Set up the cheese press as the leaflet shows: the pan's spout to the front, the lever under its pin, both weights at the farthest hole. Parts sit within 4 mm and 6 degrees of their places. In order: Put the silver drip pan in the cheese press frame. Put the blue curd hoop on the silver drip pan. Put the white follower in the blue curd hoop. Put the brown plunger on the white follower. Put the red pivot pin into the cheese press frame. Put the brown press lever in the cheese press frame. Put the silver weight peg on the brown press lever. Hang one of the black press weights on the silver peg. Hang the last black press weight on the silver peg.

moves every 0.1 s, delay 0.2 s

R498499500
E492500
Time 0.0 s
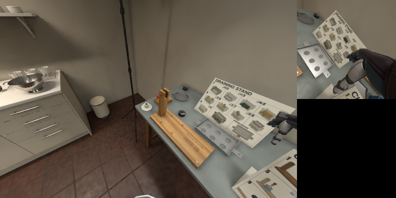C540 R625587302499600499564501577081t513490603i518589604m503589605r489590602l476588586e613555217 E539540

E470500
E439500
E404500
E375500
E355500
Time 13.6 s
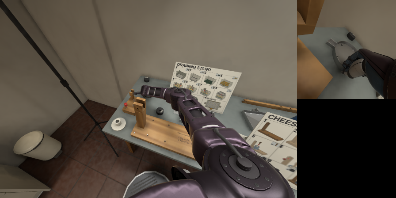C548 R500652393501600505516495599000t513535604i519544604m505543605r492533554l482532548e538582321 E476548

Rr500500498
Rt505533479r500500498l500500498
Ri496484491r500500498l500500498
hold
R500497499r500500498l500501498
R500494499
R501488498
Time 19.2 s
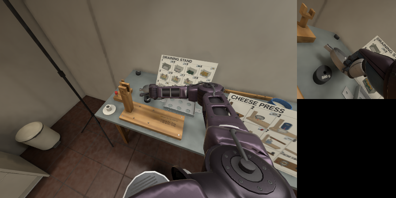C548 R509631385500596526500474596000t513536603i519545605m505544606r491536547l482535542e564572320 E476548

hold
hold
hold
hold
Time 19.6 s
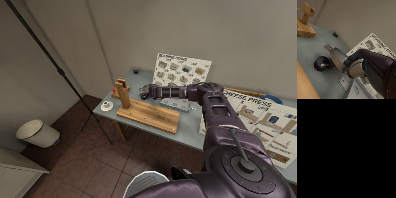C548 R509632385500597526500474597000t513537603i519545605m505544606r491536547l482535542e564572319 E476548

Rt503528484
hold
hold
hold
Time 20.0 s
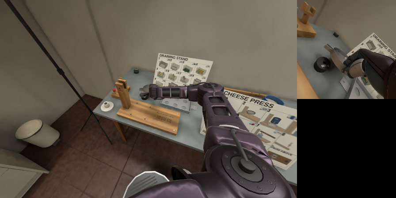C548 R509632385500597526500474597000t513536603i519545605m505544606r491536547l482535542e565572319 E476548

hold
hold
R500498497501499500500
R500498496501497500500
R501498494501493500500
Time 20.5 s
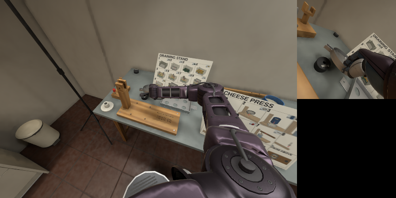C548 R509632385500597526500474597000t513536603i519545605m505544606r491536547l482535542e565572319 E476548

R502498492501490500500m498478483
R503497489501488500500
R501497487501486500500e519505489
R496497488500487501500e517527482
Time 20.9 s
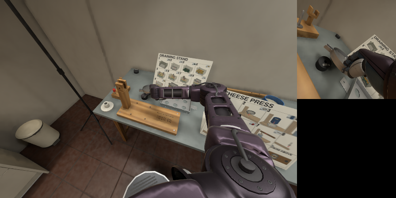C548 R510631382497596527489473596000t513536603i519545605m505544606r491536547l482535542e569571317 E476548

R500498492501490501500e516544474
R505498494502493500500e513536477
R507498495502494500500
R503497493502491500500
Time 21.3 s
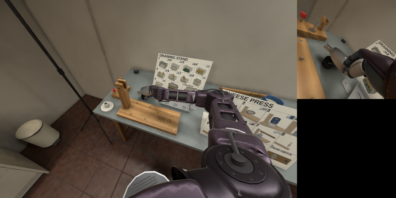C548 R509631379493596526477473594000t513536603i519545605m505544606r491536547l482535542e575583309 E476548

R501497490502488501500
R502497488502485501500
R503497488502485501500
R502498486502485501500
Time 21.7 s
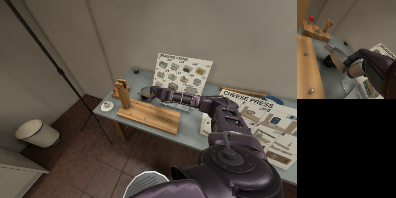C548 R510631377490596527465471589000t513536603i519545605m505544606r491536547l482535542e580581307 E476548

R501499485502485501500t503527485
R501499483502485502500
R501499481502485502500
R501500479503485503500e514496489
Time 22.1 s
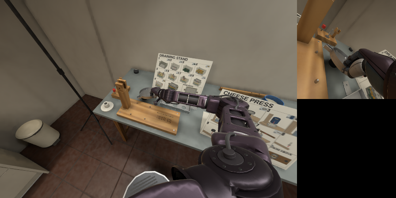C548 R511630371482595526447469579000t513536603i519545605m505544605r491536547l482535542e585578304 E476548

R501501479503485503500
R500501479503486503500e512498489
R500500479503486503500
R499501478503486503500
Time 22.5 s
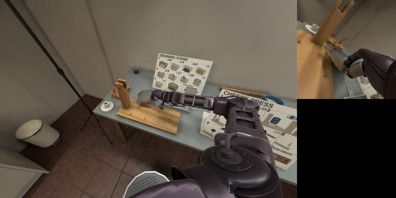C548 R511631365475594525435465567000t513536603i519545605m505544605r491536547l482535542e590576301 E476548

R499502478504485503500
R496506477504486503500
R494510475505487504500
R492515475505489503500
